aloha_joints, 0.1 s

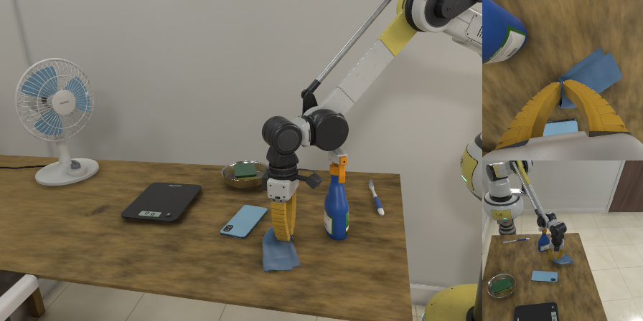R joints -33 65 133 0 90 41, 607 378 17, 0 0 -100, 13 99 0, 3. Torso joints 109. Camera 415 1323 620, 27 -88 -38, -96 -27 -7
[-0.581, 1.130, 2.325, -0.003, 1.571, 0.709, 0.02, 0.109]

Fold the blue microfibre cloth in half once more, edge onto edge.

[-0.592, 1.118, 2.299, 0.006, 1.579, 0.659, 0.05, 0.109]
